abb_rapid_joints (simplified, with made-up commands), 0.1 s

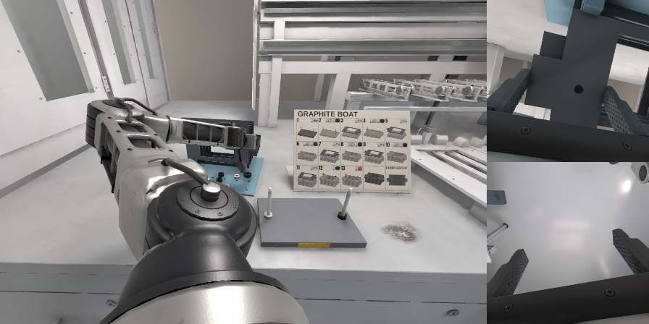R joints 94 19 68 110 79 108 49, 160 -554 1023, 0 0 -100, 0 100 0, 110. L joints 74 122 -95 99 24 -37 88, 231 788 965, 38 81 -44, -91 42 -1, 92. Torso joints 358. Base. Head 77 28. Camera 61 89 1260, 20 86 -47, 97 -23 0
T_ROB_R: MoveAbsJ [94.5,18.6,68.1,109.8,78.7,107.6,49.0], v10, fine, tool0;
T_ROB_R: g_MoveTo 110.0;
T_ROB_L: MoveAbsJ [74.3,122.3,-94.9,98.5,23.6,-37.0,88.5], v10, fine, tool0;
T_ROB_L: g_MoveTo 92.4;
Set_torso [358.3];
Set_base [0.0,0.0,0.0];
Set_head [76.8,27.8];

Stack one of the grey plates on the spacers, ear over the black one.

T_ROB_R: MoveAbsJ [94.5,18.6,68.2,109.7,78.7,107.6,49.1], v10, fine, tool0;
T_ROB_L: MoveAbsJ [68.3,124.3,-83.8,103.1,33.9,-42.4,81.1], v500, fine, tool0;
T_ROB_L: g_MoveTo 82.4;
Set_base [-0.1,0.0,0.0];
Set_head [76.7,27.8];
